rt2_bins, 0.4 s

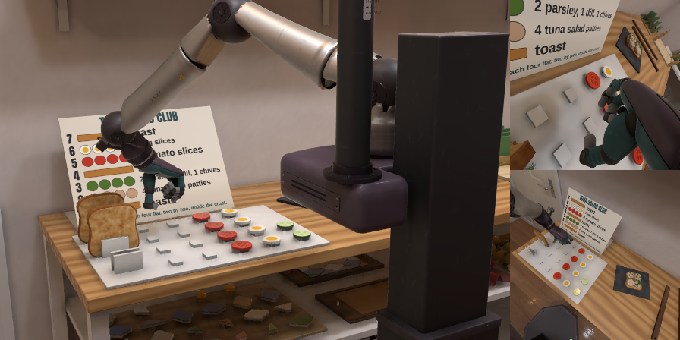R 560 249 75, -12 -6 -99, 42 -91 0, 29, tips 16 16 107, 16 77 107, 6 44 74, -10 40 66, -22 39 59. Base. Camera -831 708 529, 87 -44 -24, -45 -89 -1

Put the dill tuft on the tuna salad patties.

0 123 183 114 124 140 112 177 128 128 128 128 128 128 128 128 128 128 128 128 128 128 128 128 128 128
